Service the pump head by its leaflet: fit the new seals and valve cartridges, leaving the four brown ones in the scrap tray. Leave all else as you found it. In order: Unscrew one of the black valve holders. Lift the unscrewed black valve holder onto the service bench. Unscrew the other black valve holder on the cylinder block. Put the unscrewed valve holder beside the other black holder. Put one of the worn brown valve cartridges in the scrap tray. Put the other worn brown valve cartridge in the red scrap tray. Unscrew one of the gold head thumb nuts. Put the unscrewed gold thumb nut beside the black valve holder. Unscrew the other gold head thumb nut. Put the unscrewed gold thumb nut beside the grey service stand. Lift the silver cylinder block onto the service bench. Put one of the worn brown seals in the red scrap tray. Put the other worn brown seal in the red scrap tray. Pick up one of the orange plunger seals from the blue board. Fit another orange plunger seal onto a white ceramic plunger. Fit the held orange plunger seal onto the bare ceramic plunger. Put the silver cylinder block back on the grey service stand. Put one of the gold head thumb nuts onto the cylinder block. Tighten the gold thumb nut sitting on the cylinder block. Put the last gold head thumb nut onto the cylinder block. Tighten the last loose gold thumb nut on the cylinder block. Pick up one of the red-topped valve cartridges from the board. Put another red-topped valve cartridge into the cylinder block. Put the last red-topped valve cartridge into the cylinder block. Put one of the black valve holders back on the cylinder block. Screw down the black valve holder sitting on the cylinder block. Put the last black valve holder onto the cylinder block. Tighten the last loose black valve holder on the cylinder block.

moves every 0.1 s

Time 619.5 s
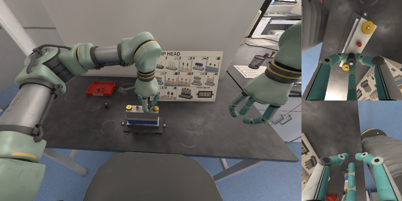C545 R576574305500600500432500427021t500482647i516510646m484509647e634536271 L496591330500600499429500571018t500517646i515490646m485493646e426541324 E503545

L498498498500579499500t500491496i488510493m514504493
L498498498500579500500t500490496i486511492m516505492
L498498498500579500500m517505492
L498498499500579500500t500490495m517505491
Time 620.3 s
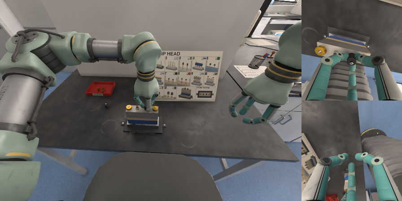C545 R576574305500600500432500427021t500482647i516510646m484509647e633535271 L496591329499600500583501556017t500517646i514491646m485494646e426530322 E503545

L498497500500579499500
L498498500500579499500
L497498500501580500500
L498498499501580500500
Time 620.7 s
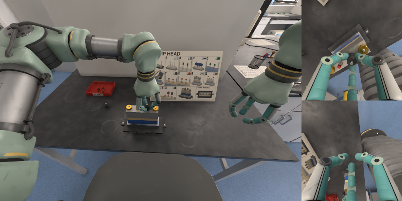C545 R576574305500600500432501427021t500482647i516510646m484509647e633535271 L496591329500600500596500472017t500517646i515491646m486494646e426526321 E503545

L498497500501580500500t500489495i487511492m518502492
L498497500500579500500
L498498500500579500500
L499498500500579500500
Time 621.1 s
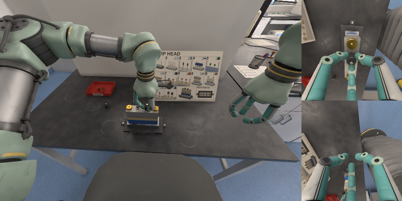C545 R576574305500600500432500427021t500482647i516510646m484509647e634535271 L495591329500600500539500408017t500517646i516492647m487493646e427523319 E503545

L499498500500580499500
L500498500500576500500i484509492m515504493
L500498500500555500500
L500498499500532500500
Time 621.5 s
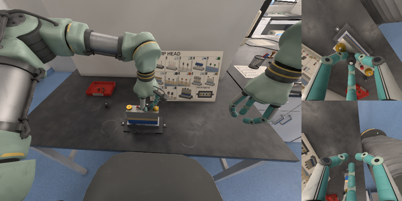C545 R576574305500600500432500427021t500482647i516510646m484509647e634535271 L496591330500600500466500406017t500517646i516492647m487492646e427520319 E503545

hold
hold
hold
hold
L499498499500498500500t500495497i492505496m508502496
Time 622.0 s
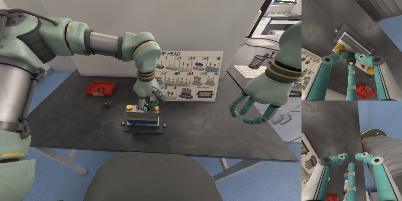C545 R576574305500600500432500427021t500482647i516510646m484509647e634535271 L496591330500600500459500409017t500517646i516492647m487492646e427520318 E503545

L499497499500494500500t500499500i499500500m501500500
L500492499500484500500t500502500i501499500m499499500
L500487498500472500500t500503500i502499500m498498500
L500486498501454500500t500503499i503498499m497498499
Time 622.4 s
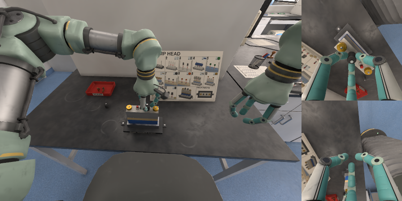C545 R576574305500600500432500427021t500482647i516510646m484509647e634535271 L496589330500600500478500403023t500520646i518491647m484490647e427520318 E503545

L499489498500439500500t500504499i503498499m495497499
L499493499500429500500t500503500m495498499e500507503
L499497500500424500500m496498500
L499499500500423500500
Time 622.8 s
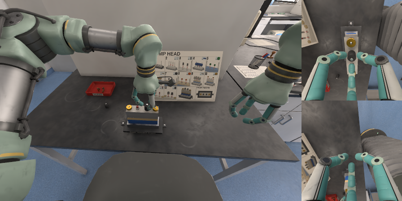C545 R576574305500600500432500427021t500482647i516510646m484509647e634536271 L496587330500600500552500415031t500523646i520489646m480488646e427520319 E503545

L499499499500422500500
L499498498500422500500i500499500
L499498498500422500500
L499499498501422500500
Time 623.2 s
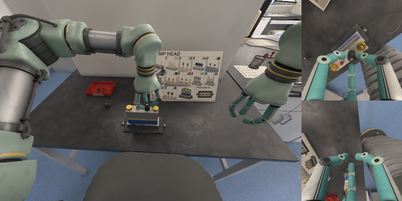C545 R576574305500600500432500427021t500482647i516510646m484509647e634536271 L496587330500600500596500474031t500523646i520488646m479488646e427523319 E503545

L499500499500422500500
L499501499500422500500
L499503499500422500500
L499504499500422500500
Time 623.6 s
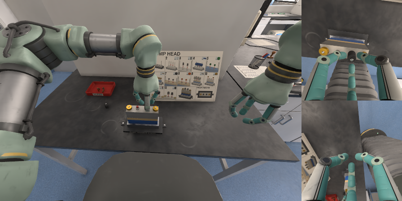C545 R576574305500600500432500427021t500482647i516510646m484509647e634536271 L496587330500600500583500556031t500523646i520488646m479488646e426526320 E503545

L499505499500426500500
L499504499500446500500
hold
L499500499500488500500
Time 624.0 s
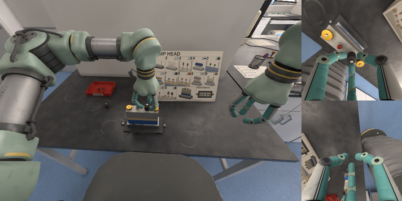C545 R576574305500600500432500427021t500482647i516510646m484509647e634536271 L496589330500600500529500596031t500523646i520488646m479488646e426530321 E503545

hold
hold
hold
L499499499500502500500t500496500i496502500m503502500
L499499499500504500500
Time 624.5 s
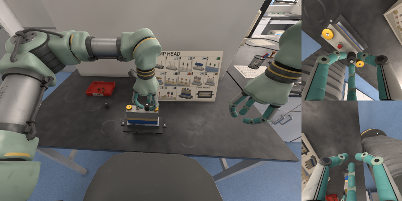C545 R576574305500600500432500427021t500482647i516510646m484509647e634536271 L496589330500600500528500596030t500523646i520488646m480488646e426530322 E503545

L499499499500505500500m504502500
L499499499500508500500t500496500i496502500m504502500
L499499499500518500500i496502500
L499499499501532500500t500496500m504502500
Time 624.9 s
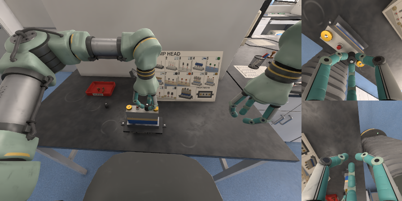C545 R576574305500600500432500427021t500482647i516510646m484509647e634536271 L496589330500600499534501594022t500519646i516490647m483490646e426530321 E503545

L499499499501549500500t500499500i498502499m502501499e502496499
L499499499500562500500t500495497i494506496m508504496
L499499499500570500500t500492495i489509493m512506493
L499499499500574500500t500493496i491507495m510505495
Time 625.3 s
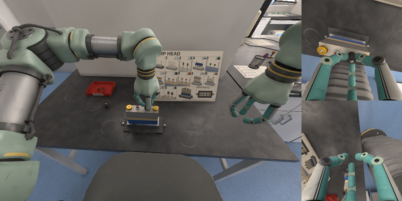C545 R576574305500600500432500427021t500482647i516510646m484509647e634535271 L496589330499600500583501556019t500518646i515491646m484492646e426527321 E503545

L499499499500576500500t500492497i490507495m511505495
L499499499500576500500t500491496i489508494m512506494
L499499499500576500500i489509494m513506494
L499499499500576499500
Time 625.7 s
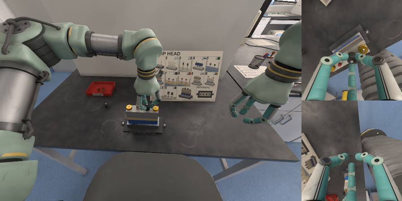C545 R576574305500600500432500427021t500482647i516510646m484509647e634535271 L496589330499600500597501475019t500517646i514491646m484492646e427524320 E503545

L498499499500576499500
L498499499500576500500
L499499499500576500500
L499499499500576500500
